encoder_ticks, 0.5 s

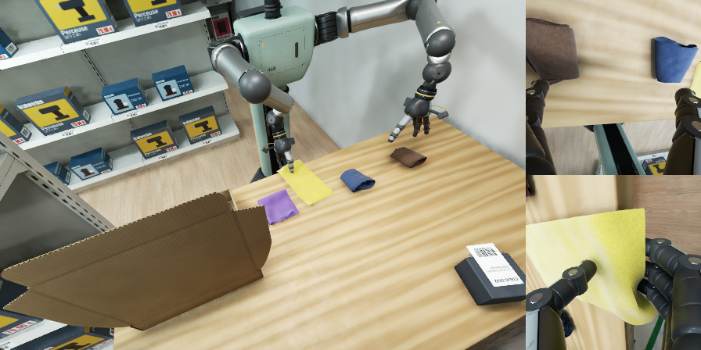R joints 97 0 -138 133 -75 -52 48, 401 -108 7, 57 0 -82, -82 0 -57, 34, tips 0 -27 145, 23 25 147, 0 25 146, -23 25 147. L joints 112 55 -116 95 -65 19 -130, 582 301 166, 12 -27 -95, 11 -95 29, 126, tips 0 75 145, 23 -102 129, 0 -74 147, -23 -102 129. Torso joints 734. Base. Camera 1082 -391 805, -65 15 -74, 35 93 -12
3153,2052,481,3563,1198,1456,2593,34,0,-27,145,23,25,147,0,25,146,-23,25,147,3323,2677,728,3133,1310,2264,568,126,0,75,145,23,-102,129,0,-74,147,-23,-102,129,734,0,0,2048

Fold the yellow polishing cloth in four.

3173,2016,469,3591,1183,1466,2658,16,0,-15,142,23,18,146,0,19,145,-23,19,145,3323,2677,728,3133,1310,2264,569,126,0,75,145,23,-102,129,0,-74,147,-23,-102,129,734,0,0,2048
